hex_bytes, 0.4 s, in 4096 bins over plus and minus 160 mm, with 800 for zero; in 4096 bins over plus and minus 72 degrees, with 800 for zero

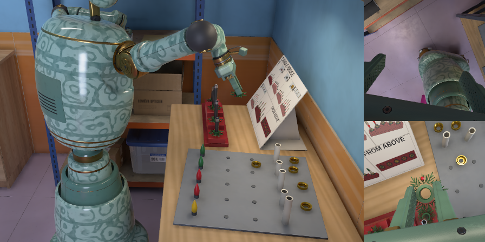R 223 592 1383, 49 87 -9, -16 -1 -99, 26. L -297 666 1891, 0 100 0, 72 0 -69, 110. Base. Camera 849, 1 47 88, 100 -1 0

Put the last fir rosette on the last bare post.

6EF3596FF8607FE76BD19800800800800800800000800800800
